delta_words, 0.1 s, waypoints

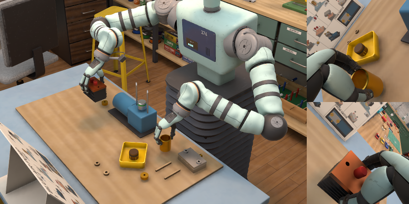R -225 802 1299, 0 100 0, -78 0 -62, 52, tips 13 6 105, 18 70 105, 3 71 105. L 49 895 1103, 0 100 0, 88 0 48, 35, tips 13 -15 104, 18 -63 105, 3 -63 105. Base. Camera 1767, 0 55 83, 100 -1 0

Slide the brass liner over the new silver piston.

R up 2 away 1 close 15t503539490i499475494m500486497 L left 19 up 40 away 8 close 15t501481495i499514497m500507498 B500501500
